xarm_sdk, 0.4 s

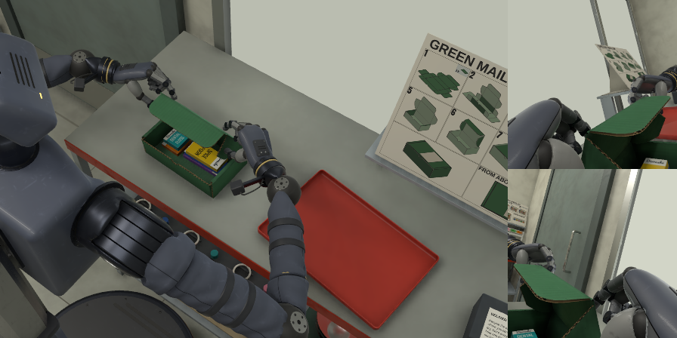R 480 -100 148, 11 76 -64, 58 47 66, 24, tips 14 20 124, 15 74 126, 6 43 74, -10 40 66, -21 39 59. L 484 94 148, 6 -77 -64, -56 50 -66, 22, tips 14 -21 125, 15 -73 125, 6 -43 75, -10 -40 66, -21 -39 60. Base. Camera -230 -676 1370, 46 32 -83, 58 -81 1
right.set_servo_cartesian([480.2, -99.8, 147.9, 133.8, -23.1, 151.1])
right.set_gripper_position(210)
right.move_thumb(14.2, 19.8, 124.3)
right.move_index(15.0, 73.9, 126.0)
right.move_middle(6.3, 43.2, 73.8)
right.move_ring(-9.6, 40.2, 65.6)
right.move_little(-21.2, 39.3, 58.8)
left.set_servo_cartesian([484.0, 94.0, 148.0, -134.0, -23.4, -154.4])
left.set_gripper_position(198)
left.move_thumb(14.2, -20.6, 124.6)
left.move_index(14.7, -72.5, 125.2)
left.move_middle(6.4, -43.4, 74.5)
left.move_ring(-9.8, -40.0, 66.2)
left.move_little(-20.8, -38.8, 59.6)
base.move(0.0, 0.0, 0.0)

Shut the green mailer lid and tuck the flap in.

right.set_servo_cartesian([461.2, -98.6, 127.2, 125.6, -14.0, 159.0])
right.move_thumb(15.9, 21.1, 124.3)
right.move_index(15.6, 70.1, 124.5)
right.move_middle(6.2, 43.2, 73.9)
right.move_ring(-9.6, 40.2, 65.8)
right.move_little(-21.2, 39.3, 59.1)
left.set_servo_cartesian([466.7, 95.4, 128.5, -125.3, -14.2, -162.6])
left.set_gripper_position(177)
left.move_thumb(16.3, -22.7, 123.6)
left.move_index(15.0, -72.4, 125.3)
left.move_middle(6.4, -43.5, 74.0)
left.move_ring(-10.7, -40.0, 65.8)
left.move_little(-21.0, -38.6, 59.1)
base.move(0.1, 0.0, 0.0)
